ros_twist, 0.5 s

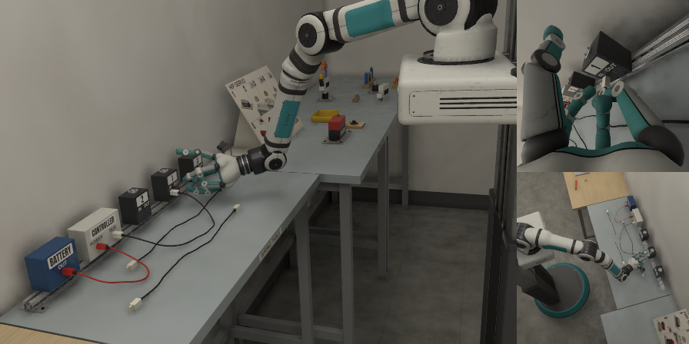R 757 -208 74, 91 36 -20, -31 29 -91, 73, tips 0 -91 147, -13 4 123, 12 17 147, 13 -17 92, -20 -6 147. Base. Camera 145 1174 610, 26 -91 -33, -96 -25 -7

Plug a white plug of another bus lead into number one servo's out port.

twist: {linear: {x: -0.033, y: -0.037, z: 0.034}, angular: {x: -0.07, y: 0.61, z: -0.22}}
gripper: {position: 0.073}
thumb: {thumb_x: 0.000, thumb_y: 0.000, thumb_z: 0.000}
index: {index_x: 0.000, index_y: 0.000, index_z: 0.000}
middle: {middle_x: 0.000, middle_y: 0.000, middle_z: 0.000}
ring: {ring_x: 0.000, ring_y: 0.000, ring_z: 0.000}
little: {little_x: 0.000, little_y: 0.000, little_z: 0.000}
cmd_vel: {linear: {x: 0.000, y: 0.000}, angular: {z: 0.000}}
